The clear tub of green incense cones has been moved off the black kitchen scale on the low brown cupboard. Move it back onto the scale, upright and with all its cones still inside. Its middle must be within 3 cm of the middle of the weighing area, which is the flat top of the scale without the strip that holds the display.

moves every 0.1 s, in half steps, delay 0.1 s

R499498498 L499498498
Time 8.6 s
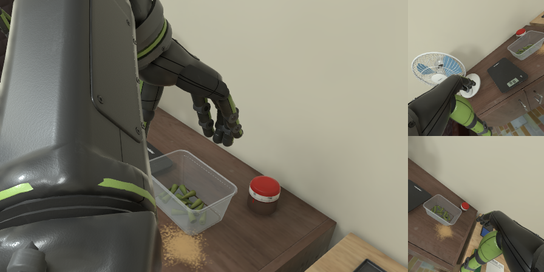C529 R497553340500600500576500565096t515488623i521606624m504606625r487607622l472604602e489539255 L404555411500600500424500435096t515512623i521394624m504394625r487393622l472396602e308504393

Rt500499499i500502499
Rt500492497i500509496m500505498r500503499
Rt498485492i500513493m500514492r500510495l499505497
Rt499480487i500521486m500519487r500514491l499511492
Rt500483487i500519485m500518486r500520485l498518484
Rt499490490i500513488l499514487
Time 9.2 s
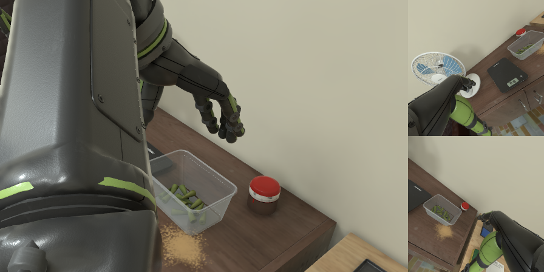C529 R497553340500600500576500565096t514471614i521621617m504621616r487618615l471612597e489538255 L404555412500600500424500435096t515512623i521394624m504394625r487393622l472396602e308504393

Rt501496494m500506494r500510491
Rt501498498l499505495
Rt501500500i500498501m500499501r500499501l500501499
R500500500t500504505i500495504m500496504r500496504l501498502
R500502504
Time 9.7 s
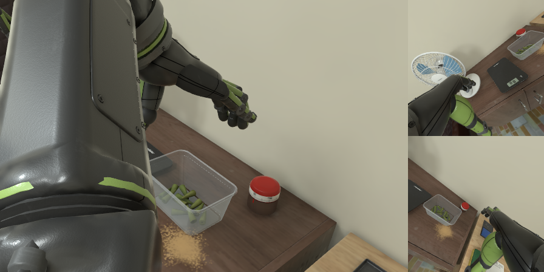C529 R497553340500600500576500565096t515464607i521629608m504630608r487630605l470623586e489539255 L404555412500600500424500435096t515512623i521394624m504394625r487393622l472396602e308504393

R500504513503500501500t500502502i500500501m501500500r500497503
R501506524504500503500t500506504i500496502m500498501
R502510532504500505500t500501501i500499501
R503514539507500505500t500504502i500496502
R504516545507500505500t500509505i500494504m500496502
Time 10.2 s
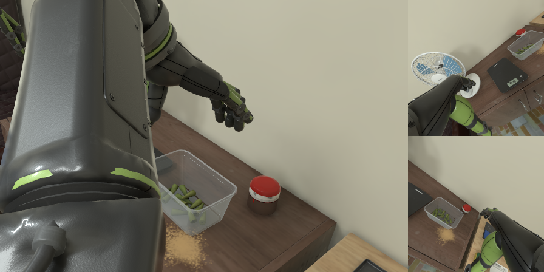C529 R498556346498600502576500565096t515470612i521624612m504625612r487626609l471621588e489540260 L404555412500600500424500435096t515512623i521394624m504394625r487393622l472396602e308504393

R506520553507500505500t500499499i500501500m500500501
R506524557509500505500
R505528560510500506500
R503532561510500506500
R504538563510500506500
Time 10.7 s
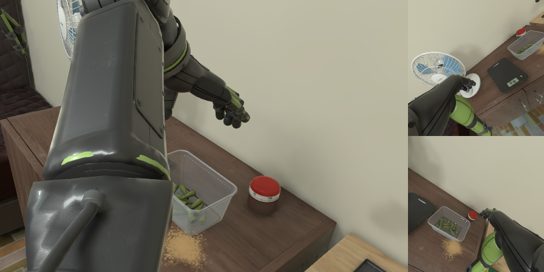C529 R499562360492599508576500565096t515470612i521624612m504625613r487626609l471621588e487543269 L404555412500600500424500435096t515512623i521394624m504394625r487393622l472396602e308504393

R505542560510500506500
R506544557510502506500
R506548553509502505500
R504550545507500505500
R502554537507500505500
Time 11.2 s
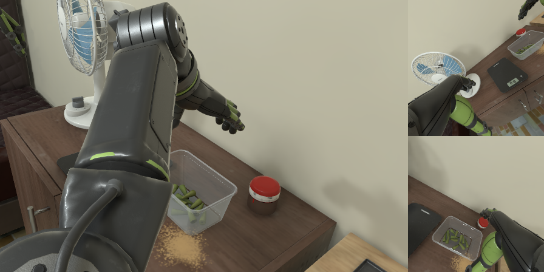C529 R500574377486598516576500565096t515469611i521625612m504625613r487626609l471621588e484549279 L404555412500600500424500435096t515512623i521394624m504394625r487393622l472396602e308504393

R501558529506500504500
R499560521505500502500
R500554513505500502500
R502546508
R500538504
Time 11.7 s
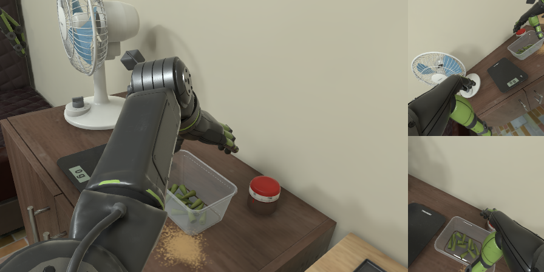C529 R500589385482596520576500565096t515469611i521625612m504625613r487626609l471621588e481557284 L404555412500600500424500435096t515512623i521394624m504394625r487393622l472396602e308504393

R498526501
R499514498
R500506496
hold
hold
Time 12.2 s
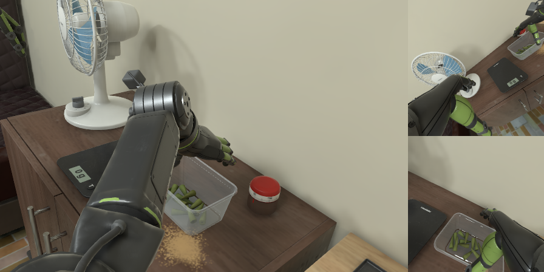C529 R500596386482596521576500565096t515469611i521625612m504625613r487626609l471621588e480560284 L404555412500600500424500435096t515512623i521394624m504394625r487393622l472396602e308504393

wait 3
R500496496
hold
hold
Ri500498501m500499501r500498501
R499504498t500501500i500497501m500499500l500499501
R499510498t500504503i500495503m500498501r500497502l501498502
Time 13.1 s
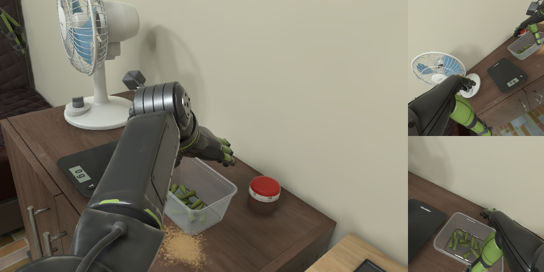C529 R500596386482596521576500565096t515469611i521624612m504625614r487625610l471621588e480560284 L404555412500600500424500435096t515512623i521394624m504394625r487393622l472396602e308504393

R499516498t500502502i500499500m500499500
R502516499i500499501m500499501r500497502l501497503
R502514499t500498499i500499501m500497502
R500508500t500499499i500501500m500500501
R499502498t500503502i500498501m500499501
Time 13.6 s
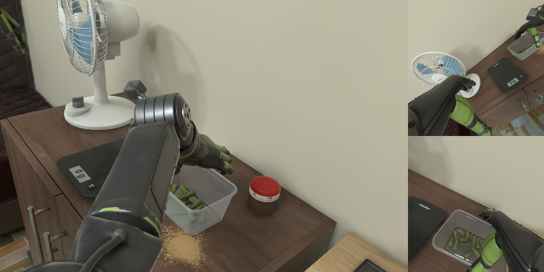C529 R501600386482596521576500565096t515471613i521621614m504622615r488621612l472617592e480562284 L404555412500600500424500435096t515512623i521394624m504394625r487393622l472396602e308504393

Rt500501500i500501500
Rt500504502i500498501m500499500r500496504l500497503
Rt500503502i500496503m500495504r500496503
Rt501504503i500495504r500496503l500496503
Rt501504503m500495504r500494504l500496504
Ri500495503m500494503r500495503l500496504
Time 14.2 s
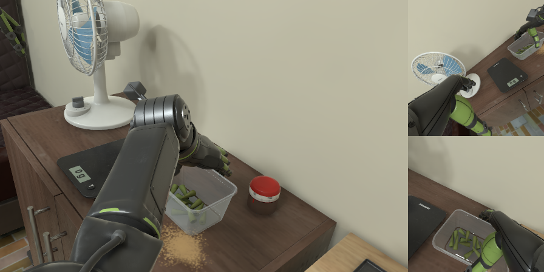C529 R500601386482596521576500565096t515475616i521617617m504619618r488617615l472614595e480562284 L404555412500600500424500435096t515512623i521394624m504394625r487393622l472396602e308504393

Rt500502501i500493504m500494503r500495503l500494504
Rt500502501m500495503r500494503
Rt500503502i500495503m500496503l500492505
Rt500503502i500495503m500496503r500495502l499498501
Rt500499499i500495502m500495502r500496501l499500500
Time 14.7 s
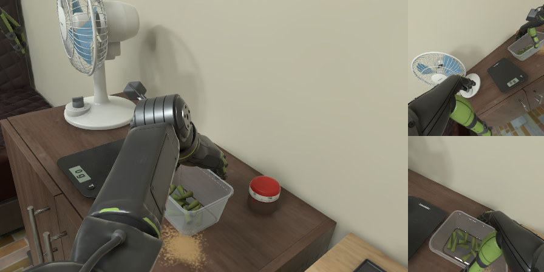C529 R501601386482596521576500565096t515479618i521610622m504611623r488609620l473604602e480562284 L404555412500600500424500435096t515512623i521394624m504394625r487393622l472396602e308504393

Ri500494503m500494502r500496501
Ri500499500m500494501r500493501
hold
Rm500495500r500495500
Ri500501500m500496500r500501500
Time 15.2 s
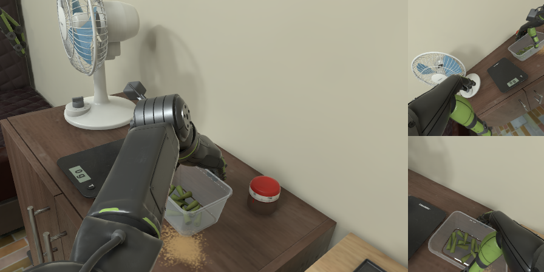C529 R501601387483596521576499565096t516478617i521607623m504603626r488602622l472603603e480562284 L404555412500600500424500435096t515512623i521394624m504394625r487393622l472396602e308504393

Rm500496500
Rt499503501i500499500m500501500r500499500l500499501
Rt499507503i500496501m500499500r500499500
Rt499511504i500494501m500498500r500498500
Rm500496500r500498501l499500500
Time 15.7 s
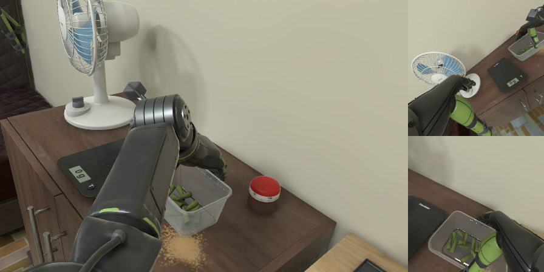C529 R500601386482596521576500565096t516480618i521607623m504602625r488602621l472603603e480562284 L404555412500600500424500435096t515512623i521394624m504394625r487393622l472396602e308504393

Rr500497501l499501500
Rt497506502i500495502
Rl500499500
Rt497505501l501497501
hold
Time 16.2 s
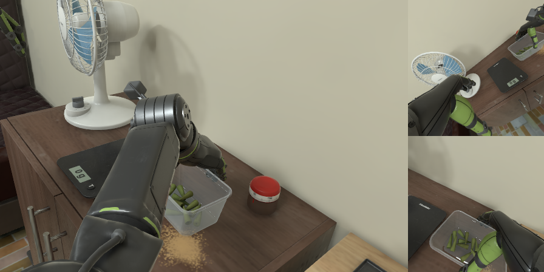C529 R500601386482596521576500565096t517482620i521607623m504601625r487602622l472603603e480562284 L404555412500600500424500435096t515512623i521394624m504394625r487393622l472396602e308504393

Rm500496501l500497502
R499496498
R499492498
R499484498
R499478498t496505501l500499501
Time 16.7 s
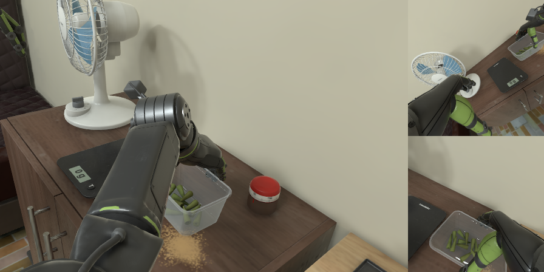C529 R500600387482596521576500565096t516482620i521606624m504600626r487601622l472601604e480562284 L404555412500600500424500435096t515512623i521394624m504394625r487393622l472396602e308504393

R498474501
R498472501
R496472502e496496511
R495472503e495496513
R493476503e497490508
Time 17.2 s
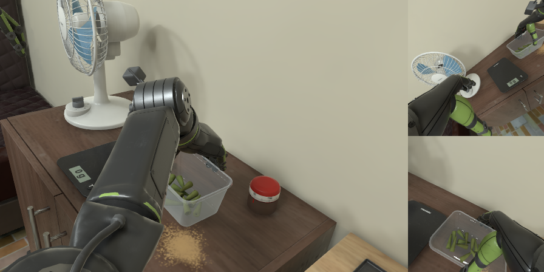C529 R500594387482596521576500565096t516482619i521606624m504600626r487601622l472601604e480560285 L404555412500600500424500435096t515512623i521394624m504394625r487393622l472396602e308504393

R493478503
R494486501
R495490498
hold
hold
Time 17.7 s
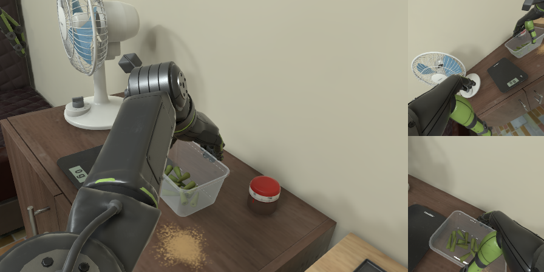C529 R498590389482596521576500565096t516482619i521606624m504600626r487601622l472601604e479558287 L404555412500600500424500435096t515512623i521394624m504394625r487393622l472396602e308504393

hold
R497496499
R495494503
R490492507
R486490511t498505501m501497500l500498501
R481490516
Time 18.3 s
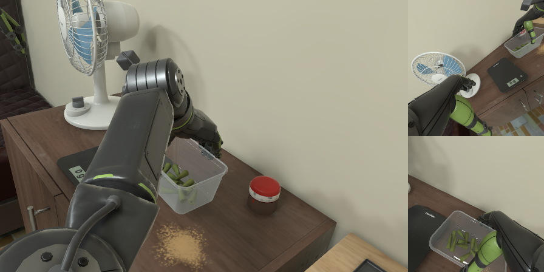C529 R497589390482596521576500565096t516482619i521606624m504600626r487601622l472601604e479557288 L404555412500600500424500435096t515512623i521394624m504394625r487393622l472396602e308504393

R478490519
R476490523
R473490527
R470490530
R467492532
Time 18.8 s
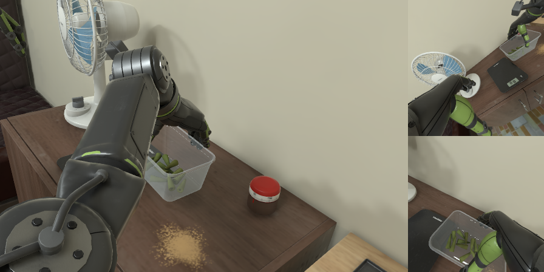C529 R491587396482596521576500565096t516481619i521605624m504600626r487601622l472601604e476555294 L404555412500600500424500435096t515512623i521394624m504394625r487393622l472396602e308504393

R465494533
R465496533
R463496534
R460496533
R458496533
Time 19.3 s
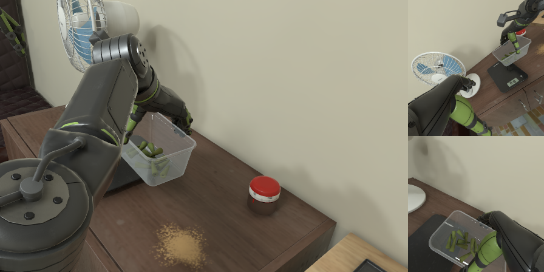C529 R481587407482596521576500565096t516481619i521605624m504600626r487601622l472601604e467552305 L404555412500600500424500435096t515512623i521394624m504394625r487393622l472396602e308503393

R461496534e463482538
R463500534e463474538
R465502533e459480535
R469506528e461484530
R472510525e461486530
